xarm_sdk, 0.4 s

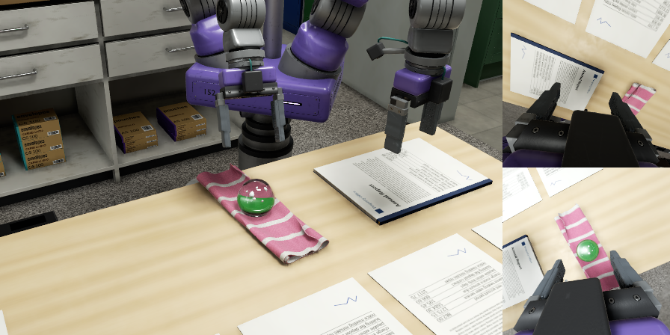R 548 104 139, 41 24 -88, 50 -87 0, 87. L 495 373 162, 0 0 -100, 84 -55 0, 94. Camera 1381 320 602, -83 -22 -52, -27 96 2
right.set_servo_cartesian([548.1, 103.7, 138.9, -179.9, -28.0, 29.9])
right.set_gripper_position(789)
left.set_servo_cartesian([495.5, 373.1, 162.1, -179.9, 0.0, 56.9])
left.set_gripper_position(850)

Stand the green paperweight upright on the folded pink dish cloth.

right.set_servo_cartesian([547.3, 103.1, 161.0, -179.9, -27.8, 29.9])
left.set_servo_cartesian([495.7, 373.2, 161.9, -179.9, 0.0, 56.9])
